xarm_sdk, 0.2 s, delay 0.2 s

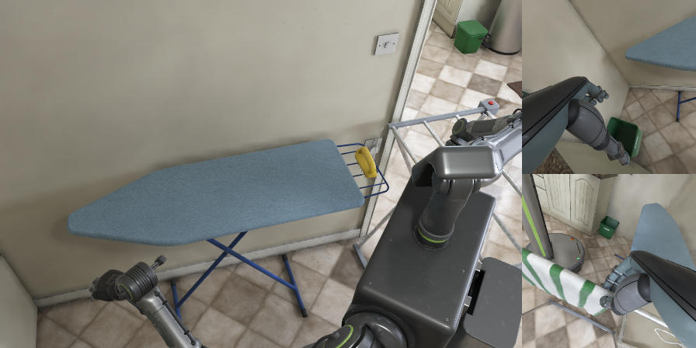R 85 -734 930, -22 8 -97, 69 72 -10, 15, tips 18 40 149, 25 73 150, 4 72 151, -15 72 146, -33 66 130. L 729 265 1071, 0 0 -100, -100 0 0, 114, tips 18 13 147, 25 -124 148, 5 -124 149, -15 -125 145, -33 -123 122. Camera 76 652 2313, 33 -59 -74, -87 -50 1
right.set_servo_cartesian([84.6, -734.5, 930.5, -174.2, -12.3, 135.3])
right.set_gripper_position(113)
right.move_thumb(17.8, 39.6, 148.8)
right.move_index(25.1, 72.6, 150.1)
right.move_middle(4.3, 72.4, 150.5)
right.move_ring(-15.0, 72.1, 146.1)
right.move_little(-33.2, 65.7, 130.4)
left.set_servo_cartesian([729.1, 264.8, 1071.0, 179.9, 0.1, -90.0])
left.set_gripper_position(850)
left.move_thumb(17.9, 12.6, 147.0)
left.move_index(25.1, -124.1, 148.4)
left.move_middle(4.8, -124.5, 149.1)
left.move_ring(-14.9, -125.3, 144.6)
left.move_little(-33.4, -122.9, 122.4)

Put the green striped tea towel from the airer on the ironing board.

right.set_servo_cartesian([83.4, -734.4, 954.0, -174.0, -12.2, 134.9])
right.set_gripper_position(1)
right.move_thumb(18.8, 52.2, 145.7)
right.move_index(24.6, 64.5, 147.5)
right.move_middle(4.7, 66.0, 148.0)
right.move_ring(-15.1, 67.5, 144.1)
right.move_little(-33.0, 65.0, 130.3)
left.set_servo_cartesian([728.9, 264.8, 1071.3, 179.9, 0.1, -90.0])
